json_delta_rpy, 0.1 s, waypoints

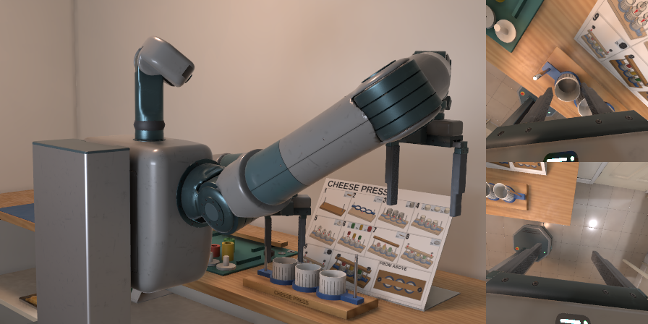R 352 -482 330, 0 0 -100, 0 -100 0, 128. L 509 18 89, 0 0 -100, 76 -65 0, 73. Base. Camera -814 -1181 592, 69 71 -14, 72 -70 1

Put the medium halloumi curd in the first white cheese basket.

{"right": {"position": {"x": -0.2, "y": 0.0, "z": 0.0}, "rotation": {"roll": -0.1, "pitch": -0.1, "yaw": 0.0}}, "left": {"position": {"x": 0.0, "y": 65.0, "z": 78.3}, "rotation": {"roll": -0.3, "pitch": 0.1, "yaw": 0.0}, "grip": 0.60}, "base": {"forward": -0.1, "left": -0.1, "turn_left": 0.0}}
